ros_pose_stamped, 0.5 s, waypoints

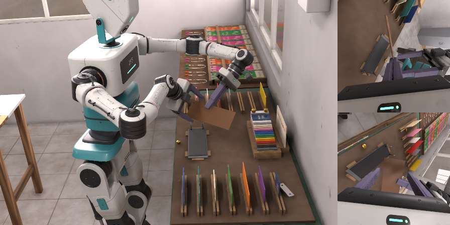R 401 45 199, 30 64 -71, 30 64 71, 100. L 456 67 199, -52 -50 -69, -30 -64 70, 2. Base. Camera 783 -1562 1039, -27 85 -46, 96 26 -7
right_pose: {position: {x: 0.4007, y: 0.0446, z: 0.1986}, orientation: {x: 0.200, y: 0.902, z: 0.373, w: 0.084}}
right_gripper: {position: 0.1003}
left_pose: {position: {x: 0.4561, y: 0.0669, z: 0.1988}, orientation: {x: 0.884, y: -0.248, z: -0.201, w: 0.342}}
left_gripper: {position: 0.0023}
base: {forward: 0.0000, left: 0.0000, turn_left: 0.000}

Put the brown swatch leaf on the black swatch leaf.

right_pose: {position: {x: 0.4053, y: 0.0583, z: 0.1826}, orientation: {x: 0.200, y: 0.902, z: 0.373, w: 0.084}}
left_pose: {position: {x: 0.4555, y: 0.0676, z: 0.1981}, orientation: {x: 0.884, y: -0.248, z: -0.200, w: 0.342}}
left_gripper: {position: 0.0003}
